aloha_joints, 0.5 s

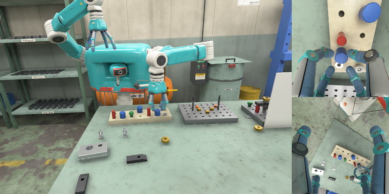R joints 122 21 -53 72 113 -115 -1, 353 39 322, 0 0 -100, 0 100 0, 126, tips 0 -73 123, 72 0 123, 0 72 123, -72 0 123. L joints 81 77 -69 108 -81 88 -69, 447 331 65, 0 0 -100, -46 -89 0, 36, tips 0 25 123, 24 0 123, 0 -24 123, -25 0 123. Torso joints 355. Base. Camera 1156 452 395, -91 -22 -36, -22 97 -4
[1.407, 1.349, -1.208, 1.891, -1.422, 1.540, -1.201, 0.28, 0.000, 0.025, 0.123, 0.024, 0.000, 0.123, 0.000, -0.024, 0.123, -0.025, 0.000, 0.123, 2.121, 0.358, -0.920, 1.264, 1.969, -2.009, -0.021, 1.00, 0.000, -0.073, 0.123, 0.072, 0.000, 0.123, 0.000, 0.072, 0.123, -0.072, 0.000, 0.123, 0.355, 0.000, 0.000, 0.000]

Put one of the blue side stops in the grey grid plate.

[1.391, 1.351, -1.213, 1.902, -1.436, 1.523, -1.196, 0.29, 0.000, 0.025, 0.123, 0.025, 0.000, 0.123, 0.000, -0.025, 0.123, -0.025, 0.000, 0.123, 2.121, 0.359, -0.920, 1.264, 1.969, -2.009, -0.021, 1.00, 0.000, -0.073, 0.123, 0.072, 0.000, 0.123, 0.000, 0.072, 0.123, -0.072, 0.000, 0.123, 0.356, 0.000, 0.000, 0.000]
